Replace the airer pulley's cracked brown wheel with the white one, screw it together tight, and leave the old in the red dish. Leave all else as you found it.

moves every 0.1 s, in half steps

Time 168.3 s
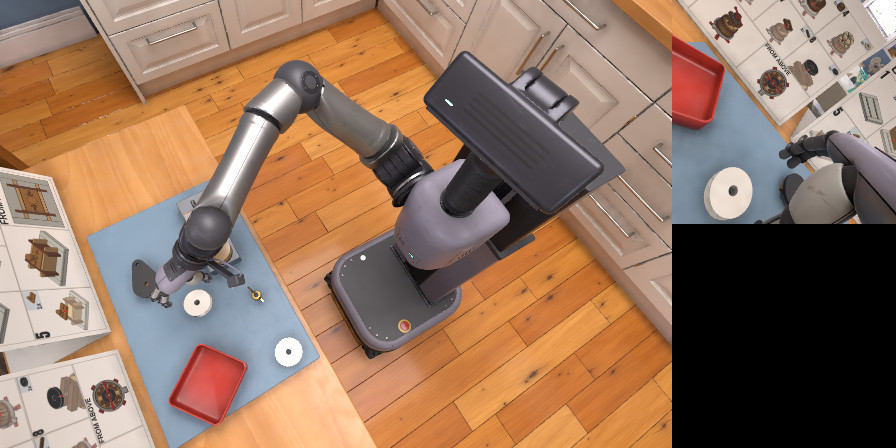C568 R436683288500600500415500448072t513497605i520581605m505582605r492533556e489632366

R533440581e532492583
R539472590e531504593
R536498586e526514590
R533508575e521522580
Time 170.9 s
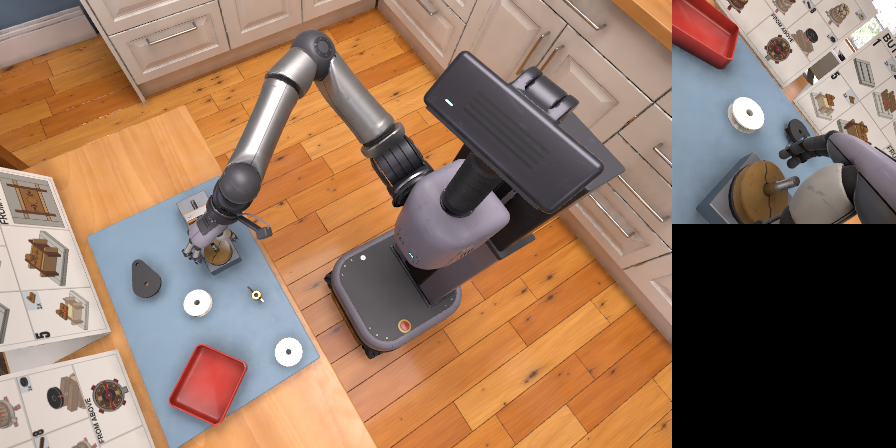C568 R445692310500600501415500448072t513497605i520581605m505582605r492533556e495638391

R500518500i500495500m500495500
Rt500504500i500495500m500495500
Rt500504500i500495500m500495500
Rt500504500i500495500m500495500
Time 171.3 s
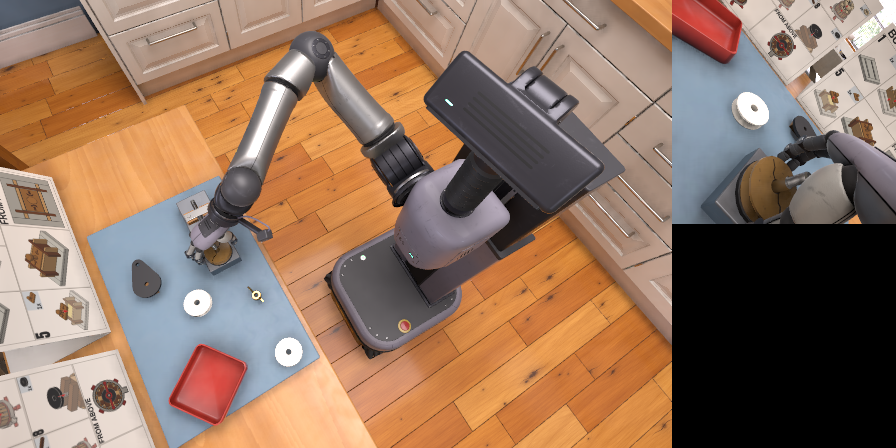C568 R444694310500600500415500448062t513502605i520575605m505576605r492533556e494638391

Rt500504500i500495500m500495500
Rt500504500i500495500m500495500
Rt500504500i500495500m500495500
Rt500504500i500499500m500495500
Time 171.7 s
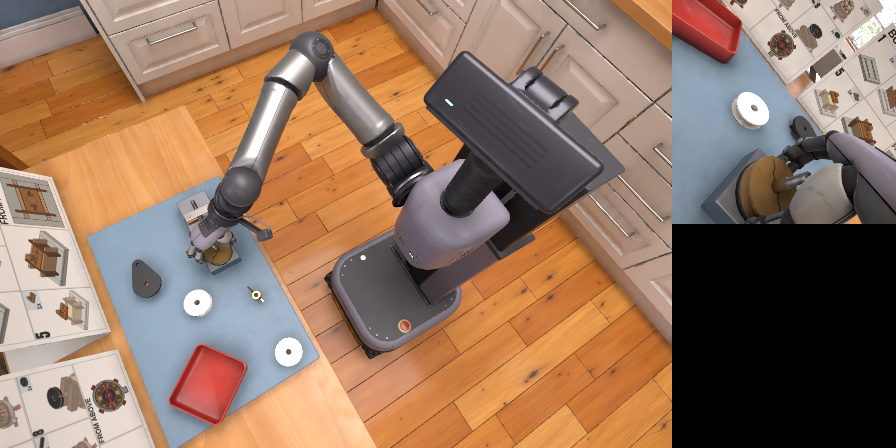C568 R444694310500600500415500448052t513505605i520570605m505570605r492533556e494638391

Rt500499500m500495500
Rt500504500i499498500m500499500
Rt500511500i499494500m500496499r500500498
Rt501518498i499491499m500493498
R502490498t501518498m500492498r500500497
R502472498t501518498i500490499m500491498
